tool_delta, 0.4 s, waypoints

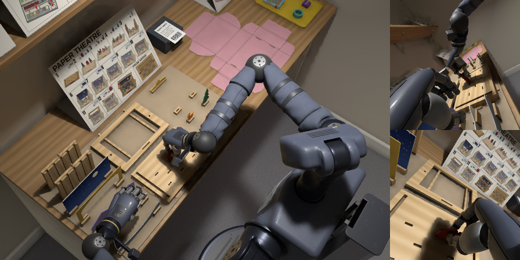R -1 1296 690, -8 100 2, -73 -7 68, 0, tips 15 37 124, 16 54 126, 6 45 64, -10 42 57, -22 42 52. L -98 1246 475, 23 84 48, -36 54 -76, 31, tips 15 -24 124, 21 -70 126, 4 -70 126, -12 -71 122, -27 -72 109. Base. Camera 2194, 6 85 52, 100 -7 0

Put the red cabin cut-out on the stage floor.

R500500500500500500505t500495500i499507500m500498504r500499504l501499504 L500500500500500500501t500500500i500500500m500500500l500500500 B500500500
